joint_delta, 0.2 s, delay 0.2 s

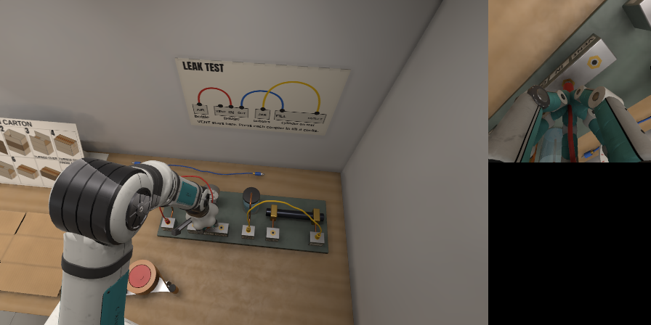R joints -7 39 121 0 16 -1, 510 53 110, 8 1 -100, 99 14 9, 3, tips 0 -10 145, 9 -3 145, 5 7 145, -5 8 145, -9 -3 144. Torso joints 788. Base. Camera 235 -199 1069, 49 19 -85, 37 -93 0

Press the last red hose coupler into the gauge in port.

R500511496499494501497t500514491i481506486m488484486r511484487l518506488
